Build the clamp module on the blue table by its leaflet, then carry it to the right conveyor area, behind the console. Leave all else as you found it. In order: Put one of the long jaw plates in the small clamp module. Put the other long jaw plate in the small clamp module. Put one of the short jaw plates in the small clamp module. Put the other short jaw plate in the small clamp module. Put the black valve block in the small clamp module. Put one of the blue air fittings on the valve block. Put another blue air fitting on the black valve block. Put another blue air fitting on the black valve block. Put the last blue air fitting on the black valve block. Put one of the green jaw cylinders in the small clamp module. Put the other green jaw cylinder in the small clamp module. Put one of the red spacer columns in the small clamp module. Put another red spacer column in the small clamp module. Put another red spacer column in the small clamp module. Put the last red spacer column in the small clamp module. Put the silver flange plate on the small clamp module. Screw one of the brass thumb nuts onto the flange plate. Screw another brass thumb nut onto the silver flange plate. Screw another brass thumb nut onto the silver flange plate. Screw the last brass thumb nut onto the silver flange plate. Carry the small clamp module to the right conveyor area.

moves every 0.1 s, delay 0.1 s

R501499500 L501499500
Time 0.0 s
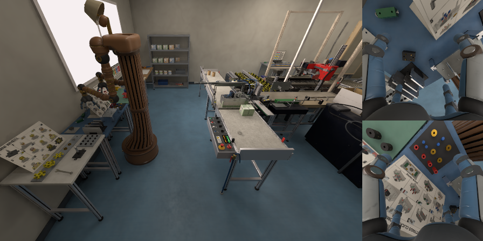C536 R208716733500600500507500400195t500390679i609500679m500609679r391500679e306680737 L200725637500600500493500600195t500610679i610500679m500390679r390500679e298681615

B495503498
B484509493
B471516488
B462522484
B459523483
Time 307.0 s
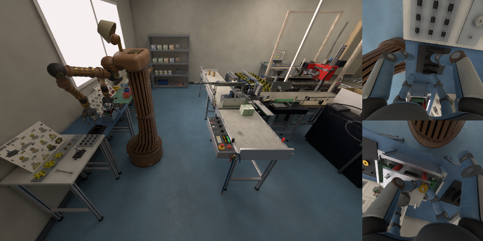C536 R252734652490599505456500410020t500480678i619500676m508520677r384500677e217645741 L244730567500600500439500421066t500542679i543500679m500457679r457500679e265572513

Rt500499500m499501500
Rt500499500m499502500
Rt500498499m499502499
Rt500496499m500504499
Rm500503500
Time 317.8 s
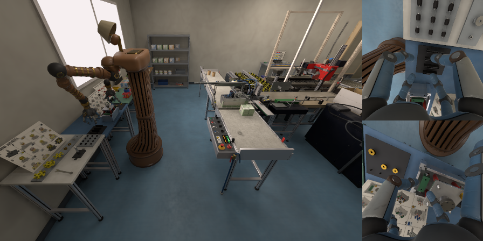C536 R250731696499600502463501407036t500472679i641500662m500528679r358500661e236631793 L245730567500600500439500421066t500542679i543500679m500457679r457500679e265572513

R496524554499498497500i503500497r497500497e537481545
R497524554499498497500i503500498
R496524554499498497500i506500495
R496524553499498497500i505500496r497500497
R496525553499498497500i504500497
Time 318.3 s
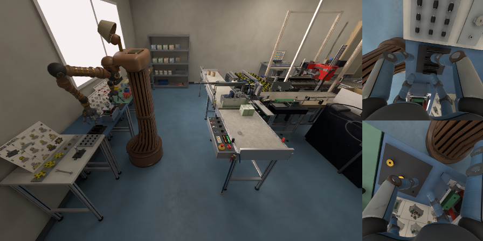C536 R247745726505600499468501405036t500472679i644500659m500528679r359500662e257621815 L245730567500600500439500421066t500542679i543500679m500457679r457500679e265572513

R496525552499498497500r497500497e537498524
R496524551499497497500r497500497e550516526
R498524546499498498500r497500497e550524521
R498523539499499499500r497500497e539520514
R499521526500499499500r497500497e526520507
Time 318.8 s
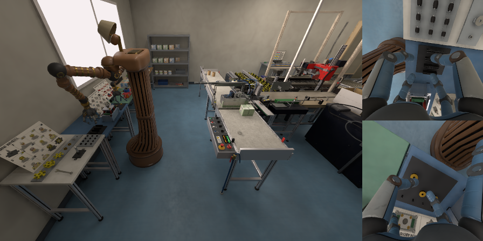C536 R245759753510599497472500404036t500472679i645500659m500528679r362500664e281627827 L245729567500600500439500421066t500542679i543500679m500457679r457500679e265572513

R499519511e518526501
R500513502r495500496e512522499
R501505500r494500495e505511499
hold
Rr495500496
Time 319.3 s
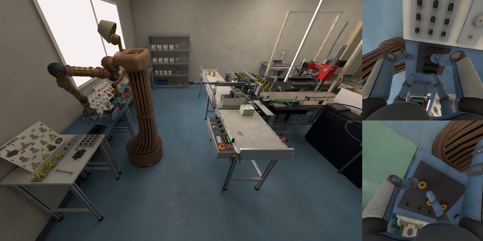C536 R245765756511599497472500404036t500472679i645500659m500528679r360500663e287635827 L244730567500600500439500421066t500542679i543500679m500457679r457500679e265572513

Rr495500496
Rr495500496
Rr497500497
R501499498
hold
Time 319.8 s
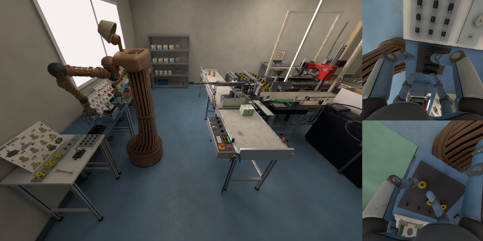C536 R245765756511599497472500404036t500472679i645500659m500528679r355500658e287635827 L244730567500600500439500421066t500542679i543500679m500457679r457500679e265572513

hold
hold
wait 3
R500508500
R500516500
R500516500499499500500
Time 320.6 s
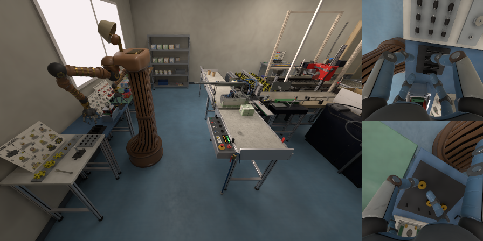C536 R245768755511599497472500404036t500472679i645500659m500528679r354500658e286638826 L245730567500600500439500421066t500542679i543500679m500457679r457500679e265572513

R500513501
R501507500
R501502500
hold
hold
Rt500504500m500495500
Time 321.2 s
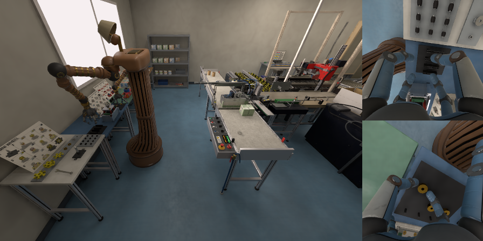C536 R245772755511599497473500404036t500472679i645500659m500528679r354500658e286640826 L245730567500600500439500421066t500542679i543500679m500457679r457500679e265572513

hold
Rt500504500m500495500
Rt500504500m500494500
Rt500504500m500495500
Rt500499500m500497500
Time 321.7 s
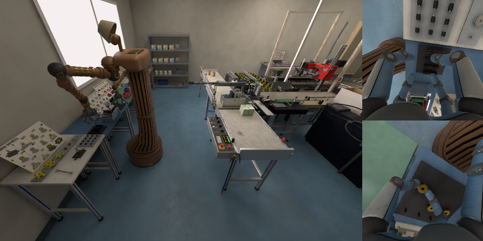C536 R245772755511599496473500404024t500478679i645500659m500521680r354500658e286640826 L244730567500600500439500421066t500542679i543500679m500457679r457500679e265572513

R501500500t500504498i500499500m500494497r501500501
Rt500508495i496500503m500488493r508500506
R501495500t500512494i492500506m500484491
R501487500i491500507r508500506
R500481493i494500505r508500506
R497479480500498500500i497500502r508500505
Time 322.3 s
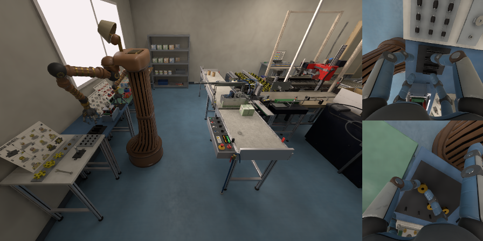C536 R245768755511599497473500404022t500478678i632500669m500520679r363500664e286637827 L244729567500600500439500421066t500542679i543500679m500457679r457500679e265572513

R494477467500496500500r508500505
R493475458500495500500i499500501r508500505
R492473454501494500500i496500502r507500504
R492472452501494500500r507500504
R492472451500494500500i497500502r507500504
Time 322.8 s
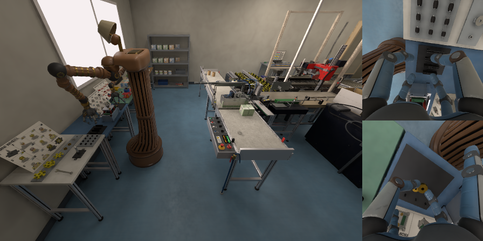C536 R240754734511599498481500402022t500478678i628500672m500520679r375500672e269638819 L244730567500600500439500421066t500542679i543500679m500457679r457500679e265572513

R492472451499494500500i495500503r506500503e458500474
R492472452499494500500r506500503e457497471
R492472452500494500500i498500501e458499468
R492472452500494500500i499500500r503500502
R492472452499494499500
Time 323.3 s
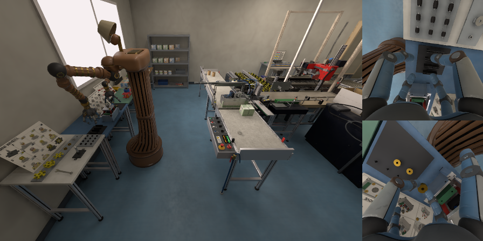C536 R235739707511599500493500400022t500478678i623500674m500520679r383500676e246637802 L244730567500600500439500421066t500542679i543500679m500457679r457500679e265572513

R492472453499494499500i498500501
R492473454500494500500i497500501
R493477457500494500500e468494460
R494483462499495500500i497500501e474493465
R496494474499497500500i496500501e484499475
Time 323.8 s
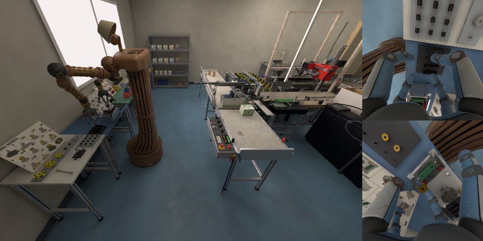C536 R230725681512599501504501400022t500478678i619500676m500520679r384500677e228635781 L244730567500600500439500421066t500542679i543500679m500457679r457500679e265572513

R498507489e495507488
R500511499
R502506502499500501500
hold
hold
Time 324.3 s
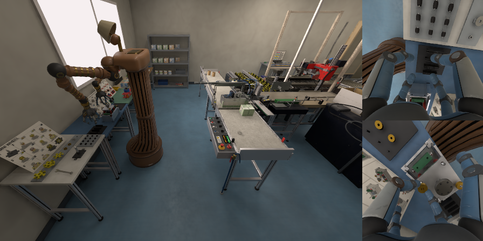C536 R229727676511599501506500400022t500478678i615500677m500520679r384500677e227637778 L244730567500600500439500421066t500542679i543500679m500457679r457500679e265572513

hold
hold
hold
R501500502
hold
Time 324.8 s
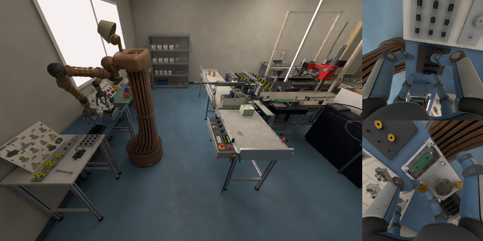C536 R229727676511599500506500400022t500478678i615500677m500520679r384500677e227637778 L244730567500600500439500421066t500542679i543500679m500457679r457500679e265572513

R501499502
hold
hold
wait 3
R501501501
R500503501500500499500
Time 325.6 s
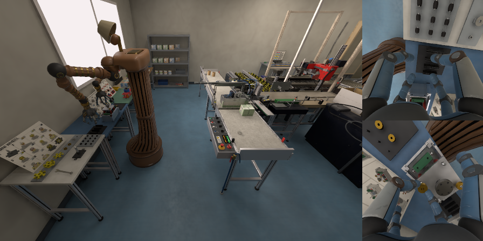C536 R229727676511599500506500400022t500478678i615500677m500520679r384500677e227637778 L244730567500600500439500421066t500542679i543500679m500457679r457500679e265572513

R500504501501500499500
R500505501
R501505500
R501504500
R501504501
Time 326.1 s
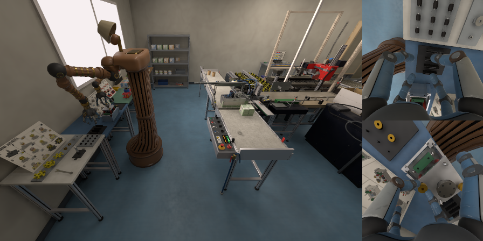C536 R229730676512599501506501400022t500478678i615500677m500520679r384500677e227639777 L244730567500600500439500421066t500542679i543500679m500457679r457500679e265572513

R502505501
R501505501
R501505501
R501504502
hold
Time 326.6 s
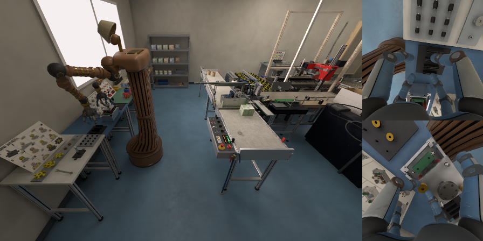C536 R229733676512599501506501400021t500478678i615500677m500519678r384500677e227640777 L244730567500600500439500421066t500542679i543500679m500457679r457500679e265572513

hold
R502500502500512500500
R502501502499525501500
R502501503499537501500m498485492e516518514
R502501502500546501500
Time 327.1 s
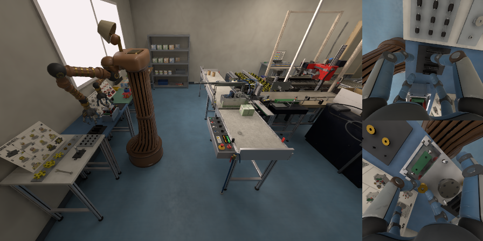C536 R229733676511599498480500402021t500478678i615500677m501519678r384500677e232645781 L244730567500600500439500421066t500542679i543500679m500457679r457500679e265572513

R502501502500543500500
R502501502500535500500
R502501501500520500500
hold
R501501501500501500500
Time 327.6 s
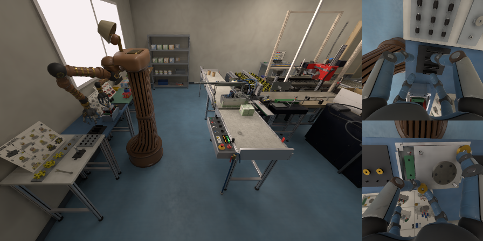C536 R229733677508599492428500431021t500479678i615500677m500520678r384500677e239654785 L245730567500600500439500421066t500542679i543500679m500457679r457500679e265572513

hold
Rt500508496m500489494
R502499501t500503499m500496498
R501498502t500499500m500501500
R494498508t500499500m500501500
R488499512t500498500m500501500
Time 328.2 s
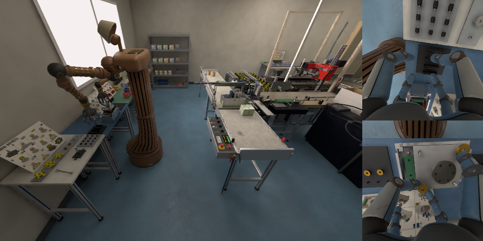C536 R228733678508599492428500431025t500477679i615500677m500522679r385500677e239654786 L244730567500600500439500421066t500542679i543500679m500457679r457500679e265572513

R490499502t500498500m499502500e496495499
R495499488i503500499m500504500r494500497e490499487
R503499482i502501499e490503483
R514500482t500504498m500502500e493506486
R521500488t500510496
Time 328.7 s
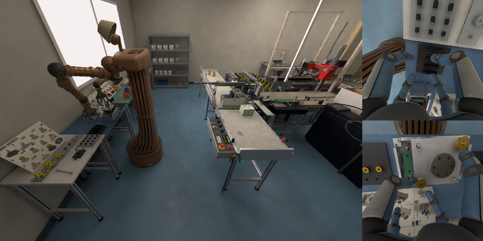C536 R227733674508599492428501431039t500467682i621500674m500525679r379500675e236654782 L244730567500600500439500421066t500542679i543500679m500457679r457500679e265572513

R521499498t500512495
R516499511t500508497
R509500519t500501500i510500495r490500494
R497500521t500497501i514500492r484500490
R488500519i514500491r485500490
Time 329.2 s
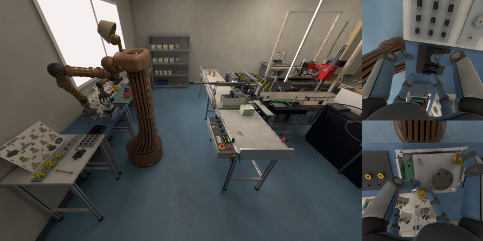C536 R233732678508599491428500431033t500477678i629500670m506530680r371500670e240654787 L245730567500600500439500421066t500542679i543500679m500457679r457500679e265572513

R482501511t500497501i511500492m495495498r489500493
R480501502m494490497r494500496
R486500490i504500497m495493497e489498487
R494499483i504500497m498499499r498500498e487500482
R505499481i505500496m499501500r495500496e489503483
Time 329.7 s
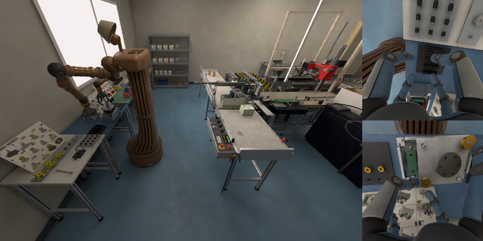C536 R224733677508599492428501431032t500472680i641500662m499524678r362500664e238653784 L244730567500600500439500421066t500542679i543500679m500457679r457500679e265572513

R515499482r492500493e494507486
R521500488t500508497r495500496e499507493
R521500499t500511496r496500496e504504503
R516500511e508500511
R508499519t500501500i501500499r498500498
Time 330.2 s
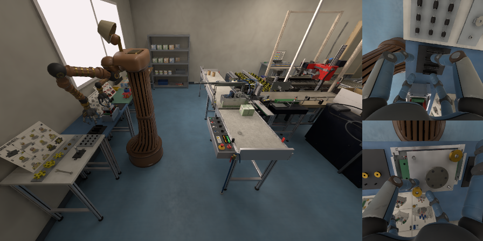C536 R233733674508599492428500431029t500476678i644500659m500525678r356500659e238654783 L245730567500600500439500421066t500542679i543500679m500457679r457500679e265572513

R497499522t500498501
R488500519i501500499
R482500511m495494498
R480500502m494490497
R486500490m496493498
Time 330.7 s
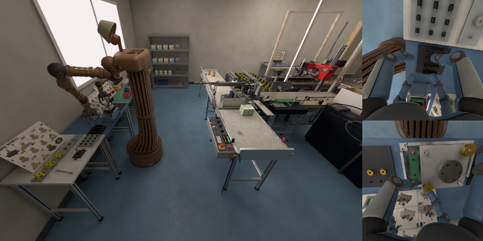C536 R226733681508599492428500431032t500474679i645500658m502526679r354500658e240652788 L244730567500600500439500421066t500542679i543500679m500457679r457500679e265572513

R495500482m498499500
R505499481
R515499483
R521500489t500509497e498504494
R520500499t500510496
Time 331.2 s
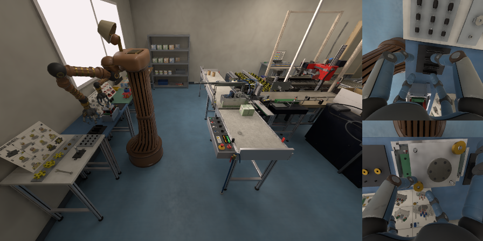C536 R230733673508599492428500431034t500472680i645500658m500525679r354500658e236654781 L245730567500600500439500421066t500542679i543500679m500457679r457500679e265572513

R515499511
R508499519t500500499
R497500521t500498501
R488500519
R482500511m495495498
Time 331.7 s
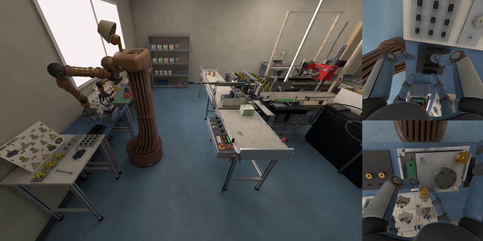C536 R231733680508599491428499431040t500474679i645500658m507534682r354500658e241653788 L245730567500600500439500421066t500542679i543500679m500457679r457500679e265572513

R480501502m494490496
R486500490m496493497
R495500483m498499500e487501482
R506499481m499501501e489502483
R514499482m501501501e493505486
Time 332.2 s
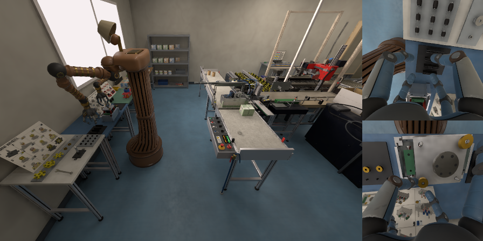C536 R225733676508599493428501431038t500467681i645500658m499525679r354500658e237652783 L244730567500600500439500421066t500542679i543500679m500457679r457500679e265572513

R520499489t500508497e499507494
R521499499t500511496e504505503
R515500511e509501513
R508500519t500501500e511497517
R497500522t500498501e510494518
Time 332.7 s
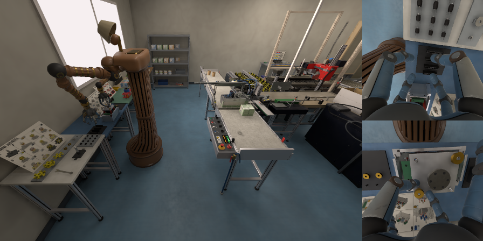C536 R234733676508599492428500431031t500477678i645500658m501527680r354500658e239654785 L245730567500600500439500421066t500542679i543500679m500457679r457500679e265572513

R488500519m499499499e506493513
R482500511m495494497e500494504
R480500502m491490496e494496495
R486500490m495492497e490500487
R495500482m498499500e488503482
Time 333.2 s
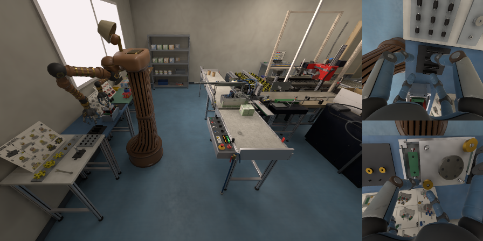C536 R225733679508599492428500431030t500475679i645500658m499525678r354500658e239652786 L244730567500600500439500421066t500542679i543500679m500457679r457500679e265572513

R506499481m500501501
R515499482m501502501
R520499488t500508497
R520499497t500510496
R513500502
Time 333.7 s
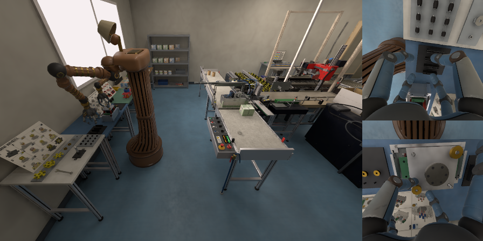C536 R232733673508599492428500431031t500475679i645500658m500526679r354500658e236654781 L245730567500600500439500421066t500542679i543500679m500457679r457500679e265572513

Rt500500499
Rt500498501
Rt500498501
R501499501
hold
R502499503
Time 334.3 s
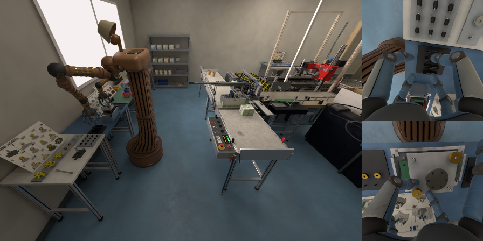C536 R233733673508599492428500431032t500474679i645500658m500526679r354500658e237655782 L244730567500600500439500421066t500542679i543500679m500457679r457500679e265572513

R504500510
R504500518
R496499521
R488499519e504490513
R482500511m495493498
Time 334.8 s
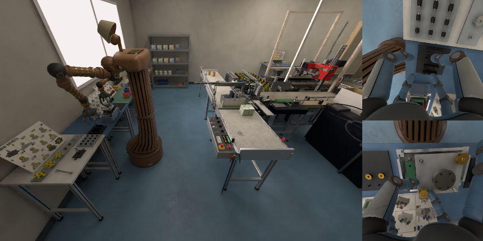C536 R232733679508599491428500431039t500474679i645500658m507533681r354500658e240652788 L245730567500600500439500421066t500542679i543500679m500457679r457500679e265572513

R480501502m494489496
R486500490m496491497
R495499482m498498499
R505499481m499501501
R514499483m501502501
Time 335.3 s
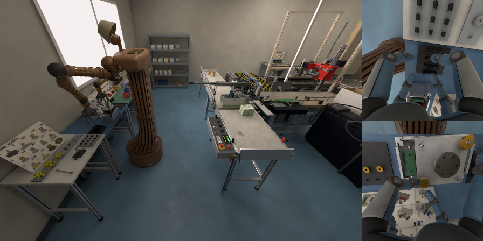C536 R225733676508599493428501431035t500469681i645500658m499524678r354500658e236653783 L244730567500600500439500421066t500542679i543500679m500457679r457500679e265572513

R520500488t500508497
R521500498t500510496e503503502
R515499511m500501500e507498512
R508499519t500501500e511497518
R497500522t500499501e510494518
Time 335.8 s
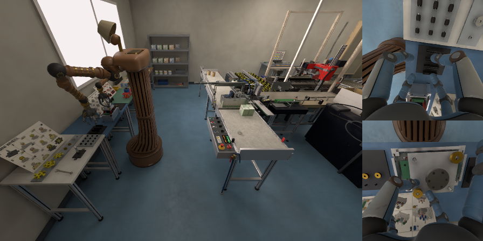C536 R233733675508599492428500431030t500476678i645500658m500525679r354500658e239654785 L245730566500600500439500421066t500542679i543500679m500457679r457500679e265572513

R488500519t500498501
R482500511m495494498
R481501502m494490497
R486500490m496493497
R495499482m498499499
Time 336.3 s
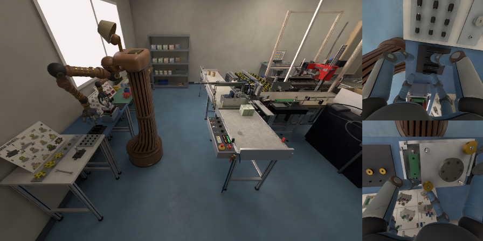C536 R225733680508599492428500431032t500474679i645500658m501526679r354500658e238652786 L244730567500600500439500421066t500542679i543500679m500457679r457500679e265572513

R506499481m499501500
R515499482
R520500489t500508497e498504493
R520500499t500510496
R515499511
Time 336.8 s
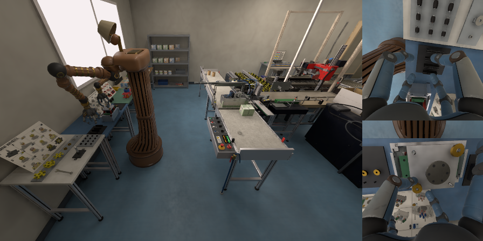C536 R231733673508599492428500431032t500473679i645500658m499525678r354500658e236654781 L245730567500600500439500421066t500542679i543500679m500457679r457500679e265572513

R509500519t500501500
R497500521t500498501
R488500519m499499500
R482500511m495495498
R481500502m494490497
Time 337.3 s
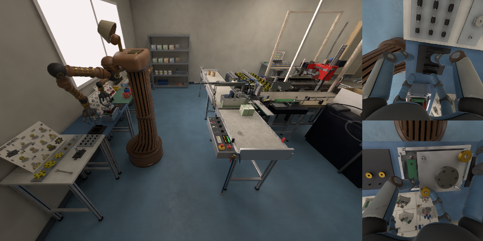C536 R230733680508599491428500431039t500474679i645500658m505533681r354500658e240652789 L245730567500600500439500421066t500542679i543500679m500457679r457500679e265572513

R486500490m496493498
R494500483m499498500e486500481
R505499481m500501500
R515499482t500503499
R521499489t500509497
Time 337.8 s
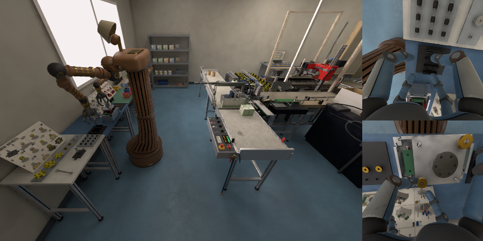C536 R226733675508599493428501431039t500466682i645500658m500525679r354500658e235652781 L244730567500600500439500421066t500542679i543500679m500457679r457500679e265572513

R521500498t500511496
R515500511t500505498
R508500519t500499500
R497499521
R488499519
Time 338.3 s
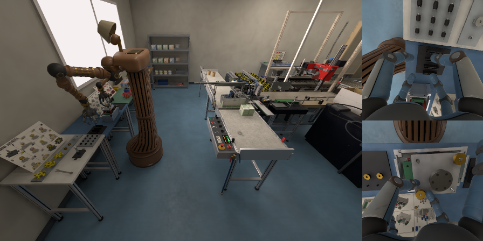C536 R233733677508599492428500431033t500475678i645500658m503529680r354500658e240653787 L245730567500600500439500421066t500542679i543500679m500457679r457500679e265572513

R482500511m495495498e499491505
R481501502m494490497
R486500490m495492497
R494499482m498498500
R505499481m499501500
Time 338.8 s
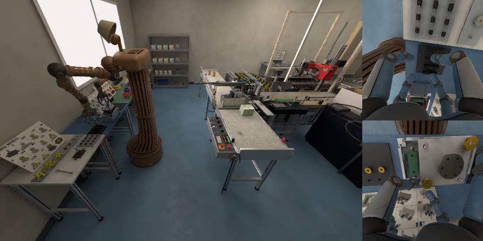C536 R225734678508599492428500431031t500474679i645500658m499524678r354500658e237651784 L244730567500600500439500421066t500542679i543500679m500457679r457500679e265572513

R515499483m501502501
R520499489t500509497
R521500498t500510496
R515500511e507499512
R508500519t500501500e509494518
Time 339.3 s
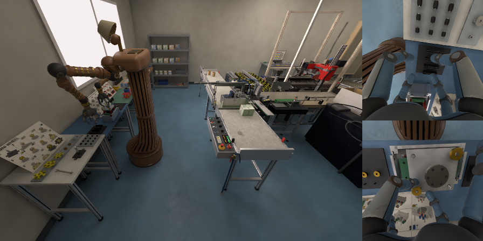C536 R233734673508599492428500431031t500476678i645500658m500526679r354500658e237653783 L245730567500600500439500421066t500542679i543500679m500457679r457500679e265572513

R497499522t500498501
R488499519
R482500511m495494498
R482501503m494490496
R488500499m496493497
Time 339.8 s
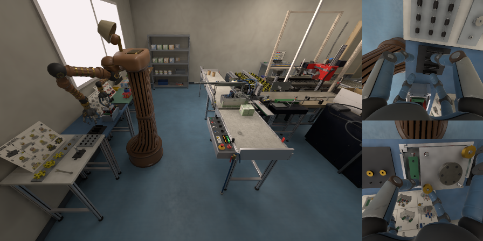C536 R228733681508599492428500431034t500474679i645500658m501528680r354500658e239651788 L245730567500600500439500421066t500542679i543500679m500457679r457500679e265572513

Rm499499499
Rm500501501
hold
hold
hold
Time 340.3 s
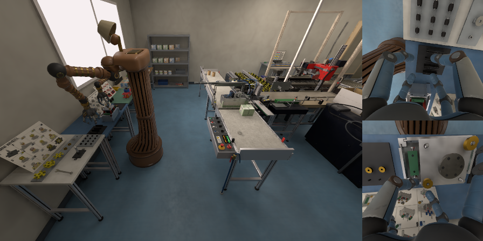C536 R226733680508599492428500431032t500474679i645500658m500526679r354500658e239650788 L245730567500600500439500421066t500542679i543500679m500457679r457500679e265572513

R499500492
R498499484
R505499482
R514499483
R520499489t500508497e497504494
